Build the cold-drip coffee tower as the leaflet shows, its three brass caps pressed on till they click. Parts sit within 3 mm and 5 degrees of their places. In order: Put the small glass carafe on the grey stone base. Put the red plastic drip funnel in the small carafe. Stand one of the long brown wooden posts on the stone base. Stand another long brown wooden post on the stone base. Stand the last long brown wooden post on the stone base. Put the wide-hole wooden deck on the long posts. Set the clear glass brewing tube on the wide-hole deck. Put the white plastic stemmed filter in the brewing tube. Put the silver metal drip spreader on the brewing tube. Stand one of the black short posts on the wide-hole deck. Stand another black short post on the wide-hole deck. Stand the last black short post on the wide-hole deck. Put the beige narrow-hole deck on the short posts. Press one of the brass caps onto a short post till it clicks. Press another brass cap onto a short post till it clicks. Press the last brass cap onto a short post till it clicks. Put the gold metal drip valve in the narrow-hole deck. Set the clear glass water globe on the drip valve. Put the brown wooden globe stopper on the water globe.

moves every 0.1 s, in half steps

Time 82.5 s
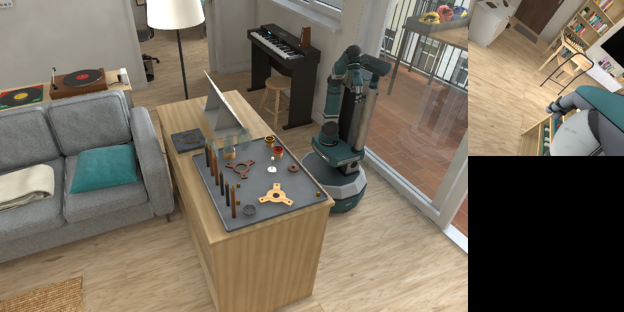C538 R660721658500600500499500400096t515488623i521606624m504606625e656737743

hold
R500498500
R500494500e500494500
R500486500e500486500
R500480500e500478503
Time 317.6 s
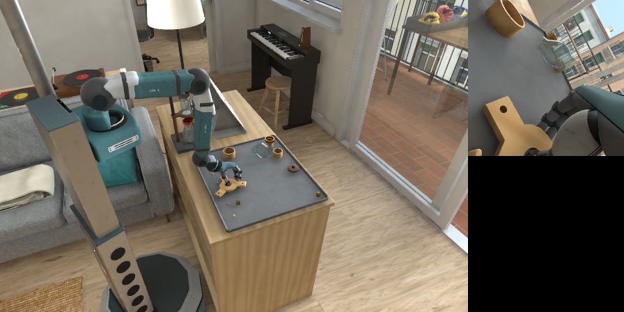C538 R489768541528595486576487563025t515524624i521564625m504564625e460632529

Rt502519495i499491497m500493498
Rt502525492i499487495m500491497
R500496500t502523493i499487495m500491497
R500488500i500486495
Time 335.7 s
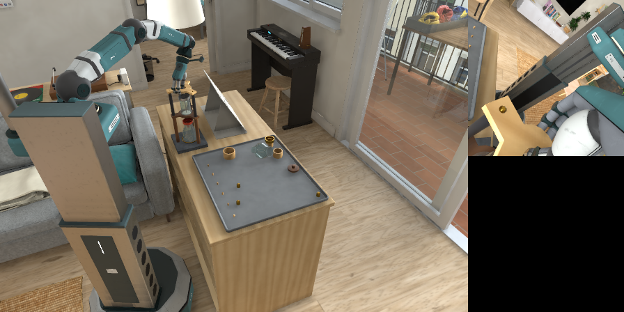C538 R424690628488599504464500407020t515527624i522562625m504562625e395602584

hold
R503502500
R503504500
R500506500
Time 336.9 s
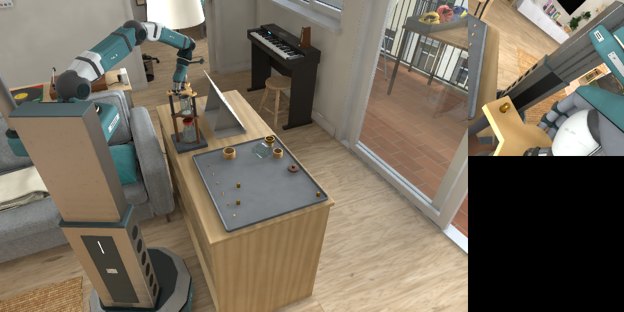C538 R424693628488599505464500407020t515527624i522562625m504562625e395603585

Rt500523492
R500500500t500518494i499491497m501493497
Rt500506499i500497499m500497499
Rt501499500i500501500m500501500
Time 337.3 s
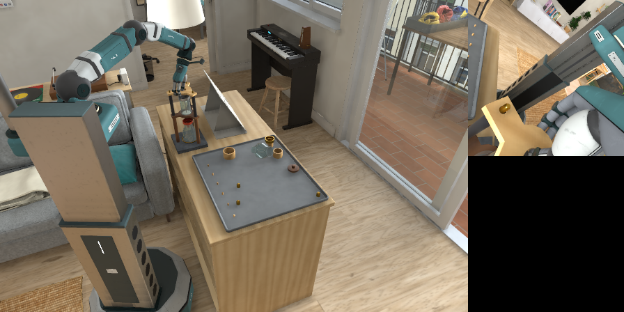C538 R424693628488599505464500407021t515526624i521563625m504563625e395603585

Rt501497500i500503500m500503500
Rt500496500i500505500m500505500
Rt500494500i500509500m500509500
Rt500496500i500507500m500507500
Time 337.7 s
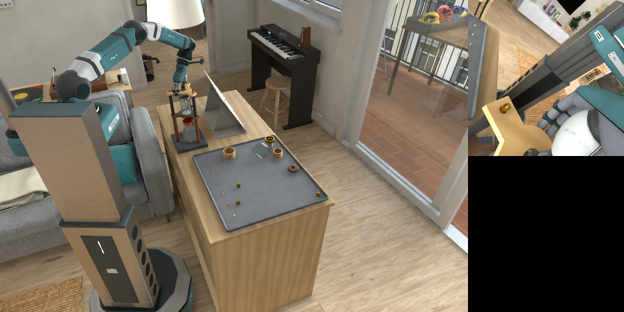C538 R424693628488599505464500407033t515521624i522570625m504570625e395603585

Rt500498500
hold
Rt500501500
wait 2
R500488500
R500474500
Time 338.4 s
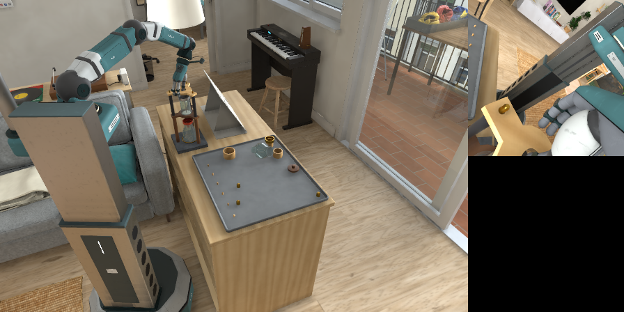C538 R424691628488599505464500407036t515521624i521572625m504572625e395603584

R500458500500500500500
R500448497
R506444491504498502500
R513446484508494504500
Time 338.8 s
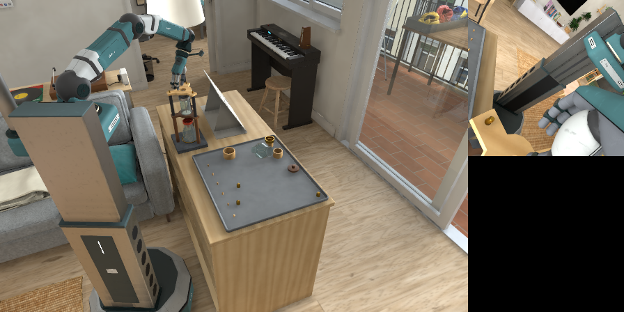C538 R425681627487599506465502406036t515521624i521572625m504572625e394596582

R522468475513492505500
R525492470516490506500
R529508468518488505500
R527510469518488505500
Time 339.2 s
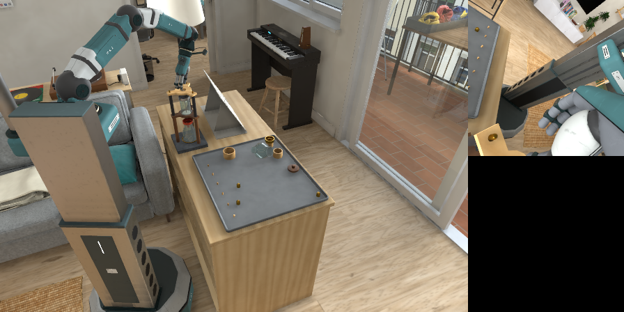C538 R430679621482597517471512405036t515521624i521572625m504572625e396587576

R526512467518488505500
R526512467518488502500
R524510468518488502500
R524510468517488500500
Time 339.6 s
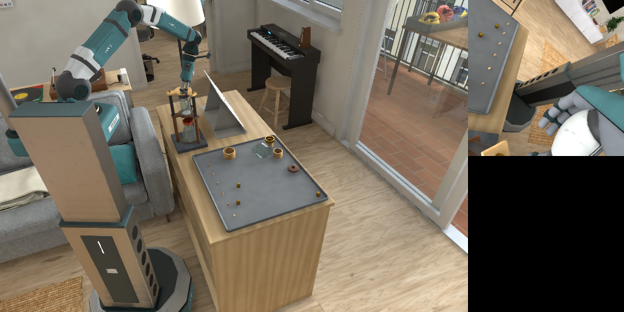C538 R435681615478594528480523405036t515521624i521572625m504572625e399581570

R524512468516488501500
R527514469517488500500
R527514469516488499500
R525512470516486499500
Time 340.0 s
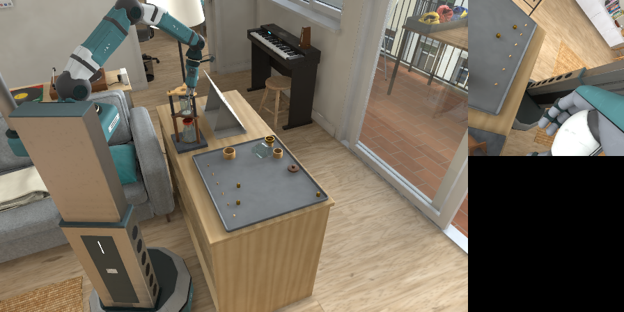C538 R441684608476590536488535407036t515521624i521572625m504572625e401577564

R524510468515486497500
R524512468515486497500
R525512470515486497500
R525512470514486495500
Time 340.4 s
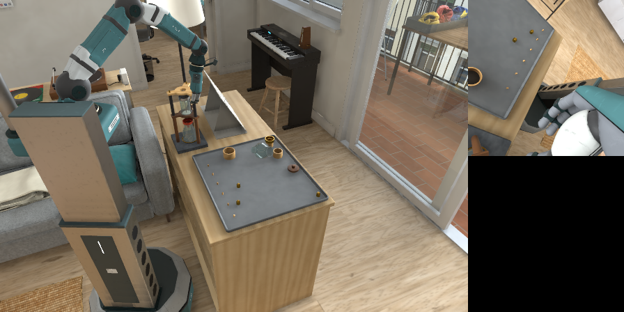C538 R446687602473586543499545411036t515521624i521572625m504572625e403575559

R524512471514486495500
R523514470513486494500
R525514470513486494500
R525514470511486495500
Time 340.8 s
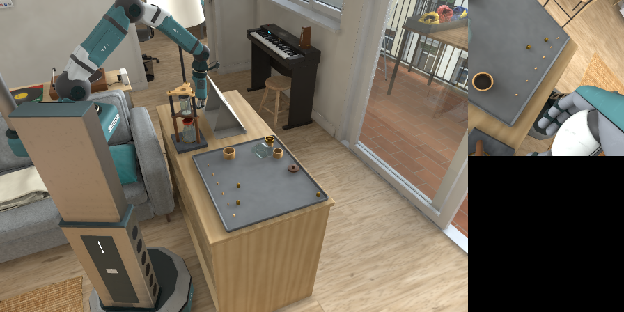C538 R452689596472583548510553415036t515521624i521572625m504572625e405573554

R525512470510486493500
R525512470511486492500
R524512468510486490500
R524514471510484490500
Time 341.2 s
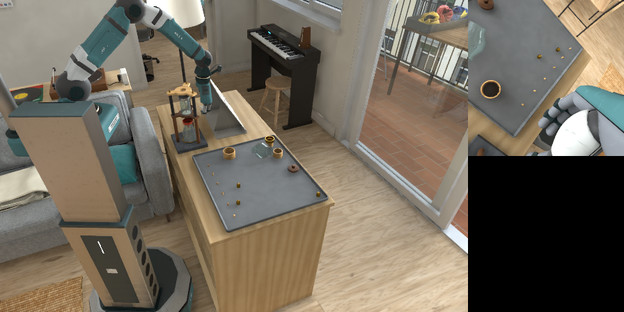C538 R457692589471581551521558421036t515521624i521572625m504572625e408572550

R524516471509484491500
R525516470508484490500t500499500m500501500
R525516470508484490500
R525516470508482490500
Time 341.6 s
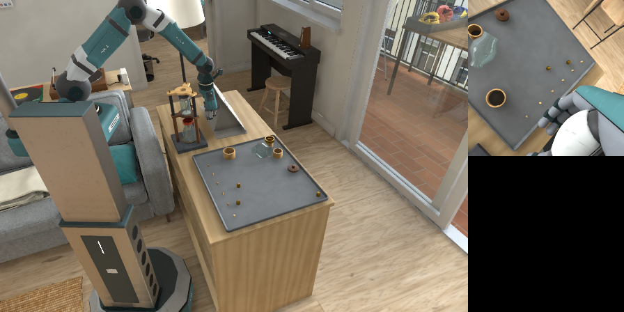C538 R462695583470580552535560428037t515521624i521572625m504573625e410572546

R524518471506482488500
R522518472506482488500
R521520471505484489500
R523520470504482488500i500501500
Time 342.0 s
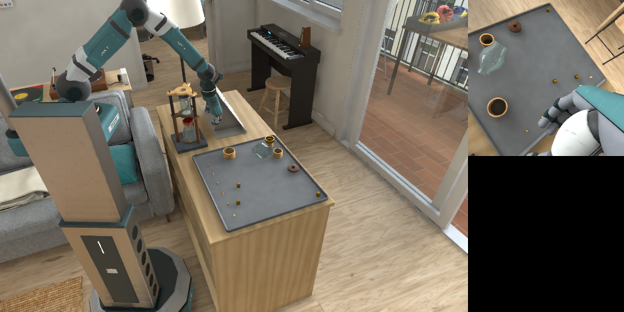C538 R467699577470580551548559435037t515521624i521572625m504573625e413573543

R523522470504482488500
R523522470502482486500
R521524471502482486500
R523524470501480487500
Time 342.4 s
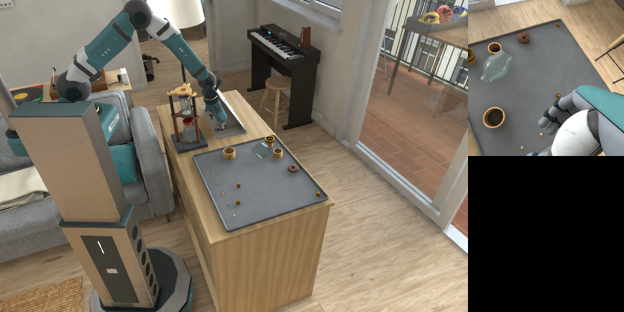C538 R472704571471582549562555444038t515520624i521573625m504573625e416575540

R523526470501480487500
R523528470500480486500
R519530472500480486500
R519530472499482484500
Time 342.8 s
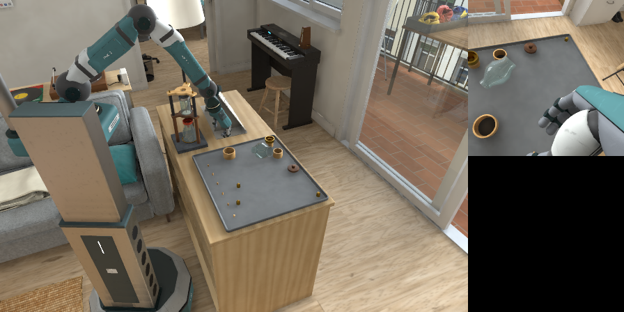C538 R476710565472585544574548454038t515520624i521573625m504573625e419579537

R521530473497482485500
R519530475497480485500
R519528475497480485500
R519528475494480485500
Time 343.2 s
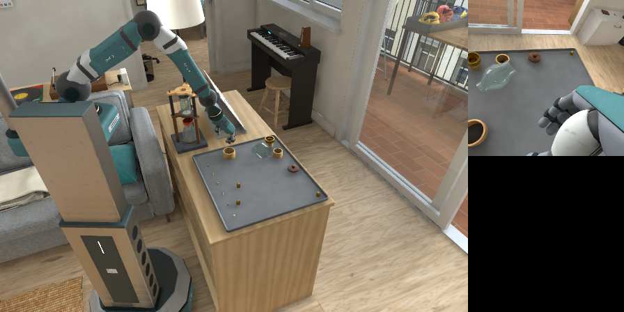C538 R480716559475589538585539464038t515520624i521573625m504573625e423583535

R519528475494480485500
R519530472494480485500
R521530473494480485500
R519532472491480484500
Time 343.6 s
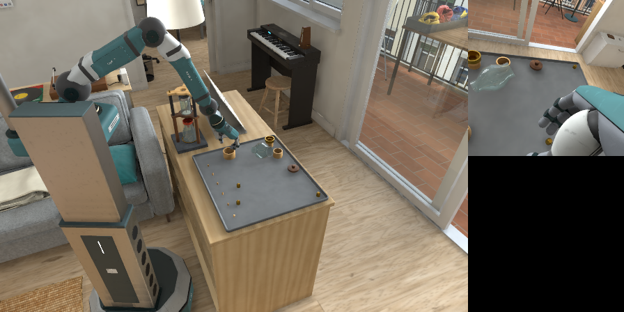C538 R485723554480593530593528476038t515520624i521573625m504573625e426588532

R519532472491480484500
R518532473491482484500
R518532473491482484500
R519530472489480484500
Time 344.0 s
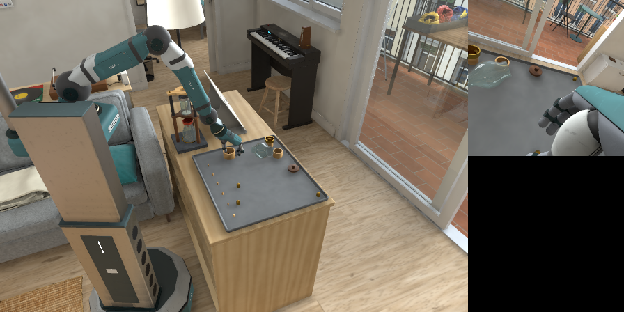C538 R489730548487597521598516487038t515520624i521573625m504573625e430594530

R519532472489480484500
R516530474490482485500
R509520481493490490500
hold
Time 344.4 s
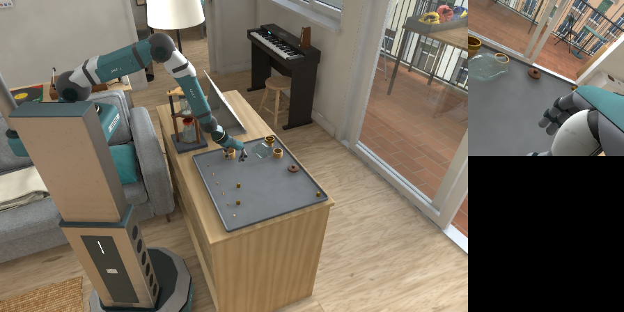C538 R492735543493599514600507497038t515520624i521573625m504573625e433600528

hold
hold
R508516490494492495500
R515536480489484488500
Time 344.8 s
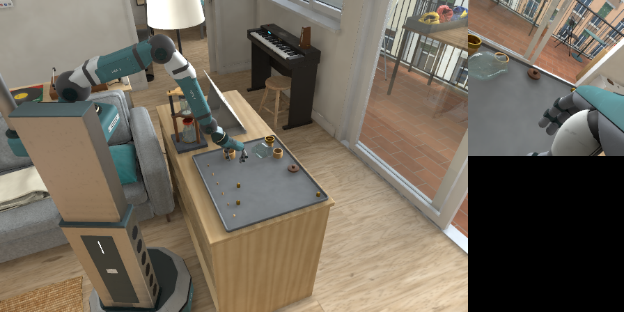C538 R493737542496599511600504500038t515520624i521573625m504573625e433601527

R517560476485482486500
R517574479487482485500
R509582489489486488500
R503578498493492493500
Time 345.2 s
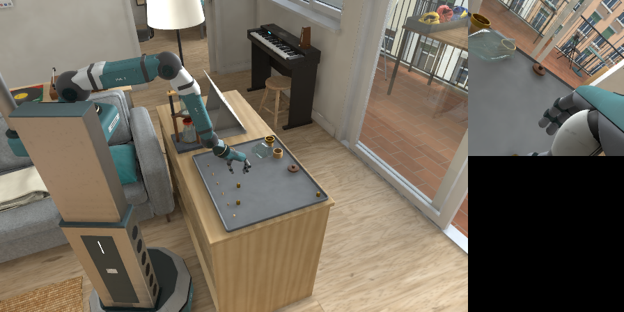C538 R496752538503600502599496511038t515520624i521573625m504573625e437615526

R500570500497496495500
R500558497498498497500
R499542498499498498500
R499530498
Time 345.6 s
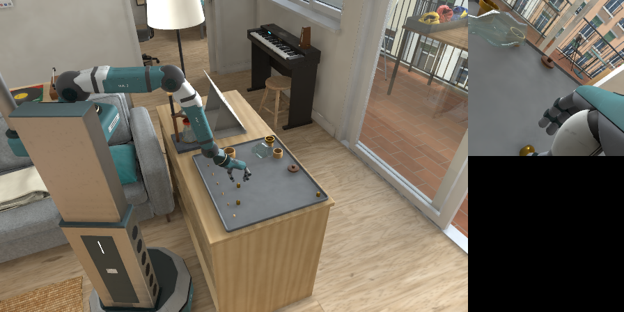C538 R496763538505600501599495513038t515520624i521573625m504573625e437627526

R499516498
hold
hold
hold
R499506498
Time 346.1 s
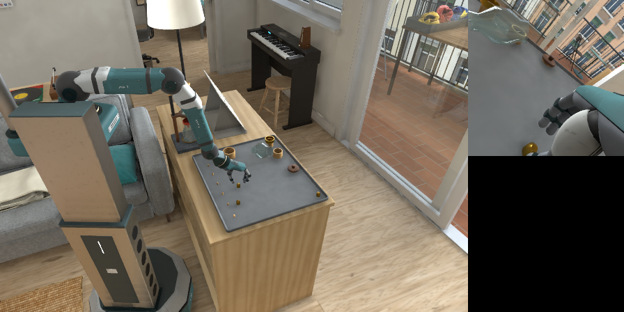C538 R496764538505600501599495513038t515520624i521573625m504573625e437629526

R497514495500500500500
R497520495
R498520497
R500520500
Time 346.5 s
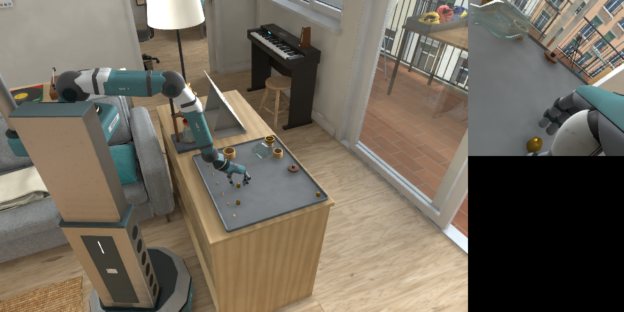C538 R495768537505600501599495513038t515520624i521573625m504573625e437633526

R503518500
hold
R500502500
hold
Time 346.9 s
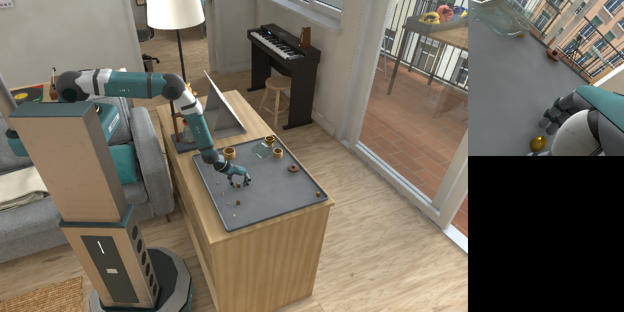C538 R496770537505600501599495513038t515520624i521573625m504573625e437635526

hold
Rt500505500i500496500m500496500
hold
Rt500505500i500496500m500496500
Rt500504500i500496500m500496500
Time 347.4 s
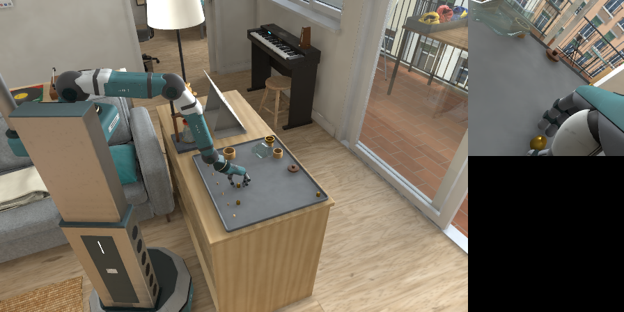C538 R496770537505600501599495513030t515525624i521570625m504569625e437635526

Rt500504500i500496500m500496500
Rt500504500i500496500m500496500
Rt500504500i500496500m500496500
Rt500504500i500496500m500496500
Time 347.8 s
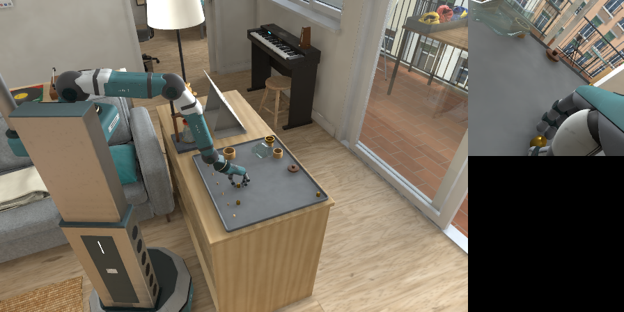C538 R496770537505600501599495513021t515529624i521565625m504565625e437635526

Rt500504500i500496500m500496500
Rt500504500i500496500m500496500
Rt500505500i500496500m500496500
Rt500502500i500496500m500496500
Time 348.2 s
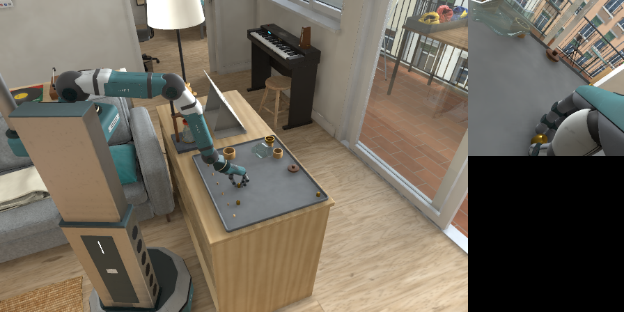C538 R496770537505600501599495513013t515533625i521561625m504560625e437635526

Rt500499500i500501500m500495500
Rt500508497i499496498m500498499
Rt501517494i499491497m500497498
hold
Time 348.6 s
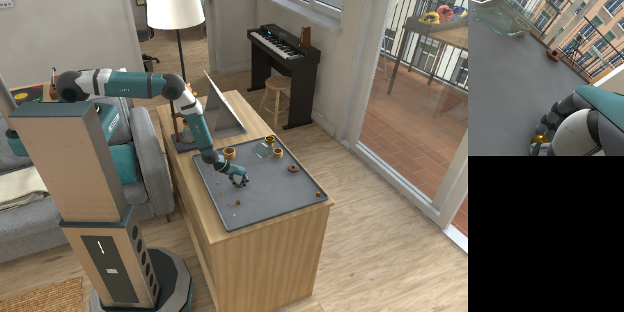C538 R496770537505600501599495513010t516534624i521560625m504559625e437635526

hold
R500494500t501513496i499491497m500496498
R500486500
R500482500
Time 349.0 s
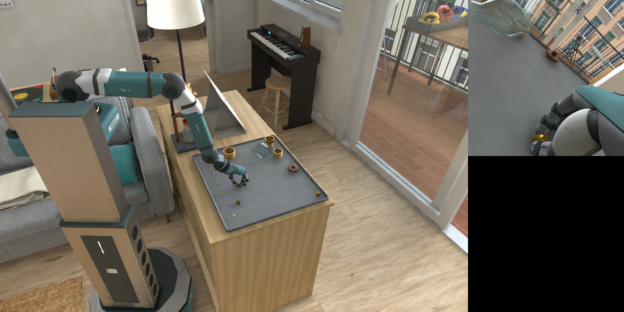C538 R496769537505600501599495513009t516536624i521560625m504559625e437634526

R500482500
R500484500
R500486500
R499490498
